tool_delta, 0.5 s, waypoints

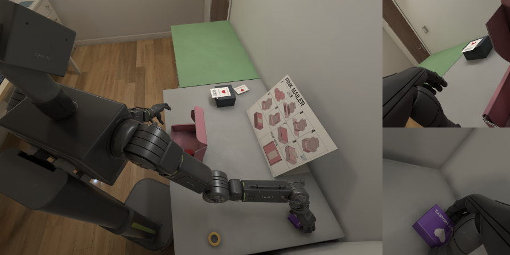R 436 850 104, 0 100 -1, 68 0 -73, 55, tips 13 7 105, 17 74 106, 3 75 105, -11 77 102, -23 78 90. L -155 750 584, 32 93 19, -41 31 -86, 74, tips 13 4 104, 18 -82 105, 4 -82 105, -11 -83 102, -23 -82 89. Base. Camera 867, -2 83 56, 100 3 0

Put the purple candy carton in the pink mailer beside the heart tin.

R500501499500500500491t500504500i500495500m500493500r500495500l500493501 L500500500500500500499t500500500i500499500m500500500r500500500l500499500 B500500500
